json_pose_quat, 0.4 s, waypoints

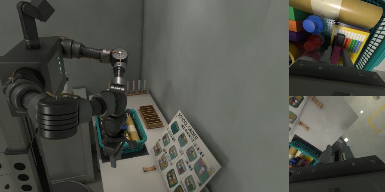R 428 -383 1103, 0 0 -100, -42 -91 0, 36. L 420 4 926, 0 0 -100, 18 -98 0, 32. Base. Camera 452 -1072 1820, 10 86 -51, 100 -9 4
{"right": {"position": [0.428, -0.383, 1.103], "rotation": [0.002, -0.977, 0.213, 0.001], "gripper": 0.036}, "left": {"position": [0.420, 0.004, 0.926], "rotation": [0.001, 0.996, 0.092, -0.001], "gripper": 0.032}, "base": [0.000, 0.000, 0.000]}

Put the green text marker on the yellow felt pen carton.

{"left": {"position": [0.420, 0.014, 1.051], "rotation": [0.002, 0.994, 0.110, 0.001]}}
